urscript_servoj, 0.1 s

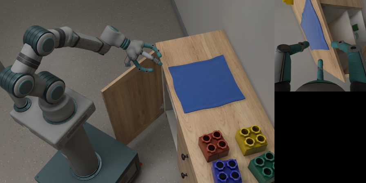R joints 2 -35 85 89 -77 48 -17, 518 -239 900, 29 -74 -61, 39 67 -63, 83, tips 0 -52 179, 44 26 179, -44 26 179. Camera -405 -928 2152, 45 42 -79, 57 -81 -11
servoj([0.0351, -0.6078, 1.4798, 1.5502, -1.3499, 0.8462, -0.2955])
rq_move(141)
set_thumb([0.000, -0.052, 0.179])
set_index([0.044, 0.026, 0.179])
set_middle([-0.044, 0.026, 0.179])

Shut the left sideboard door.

servoj([-0.1300, -0.6275, 1.4576, 1.5957, -1.1845, 0.9837, -0.1576])
rq_move(139)
set_index([0.045, 0.026, 0.179])
